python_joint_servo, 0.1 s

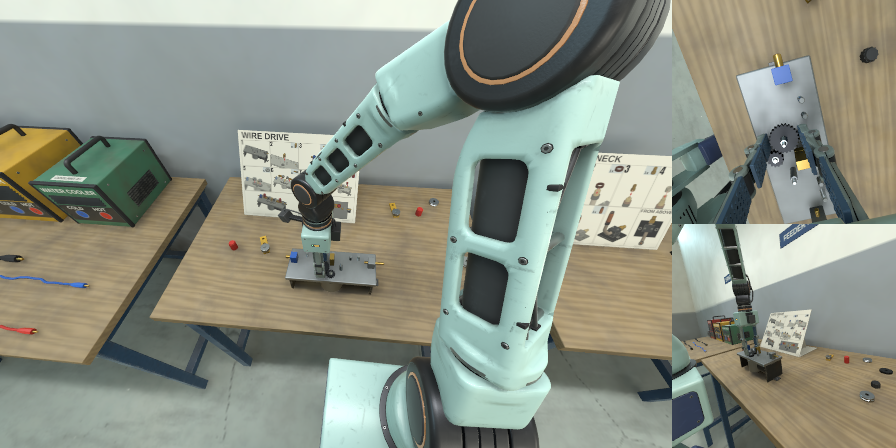R joints -3 24 36 126 -24 37 -34, 343 217 108, 0 0 -100, 100 2 0, 43. Torso joints 379. Base. Camera -3 143 692, 64 6 -76, 10 -100 0
arm.servo_j([-0.052, 0.428, 0.635, 2.194, -0.426, 0.639, -0.599])
arm.gripper.move(0.043)
torso.move(0.379)
base.move(0.000, 0.000, 0.000)

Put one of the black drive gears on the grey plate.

arm.gripper.move(0.051)
